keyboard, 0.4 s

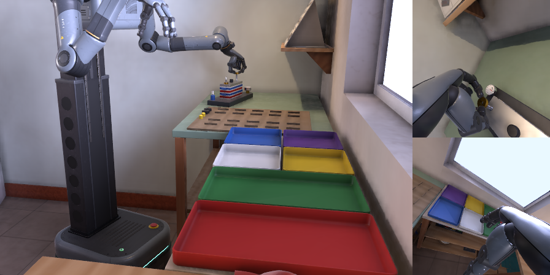R -153 36 1277, 0 100 0, 88 0 -48, 96, tips 17 -13 122, 29 106 123, 6 107 125, -18 107 121. L 156 265 2095, -1 100 -1, -77 -1 -63, 8, tips 17 -29 107, 25 -61 109, 6 -45 66, -13 -42 58. Base. Camera 1198, 0 28 96, 100 0 0

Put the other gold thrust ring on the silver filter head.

L> f8 x8
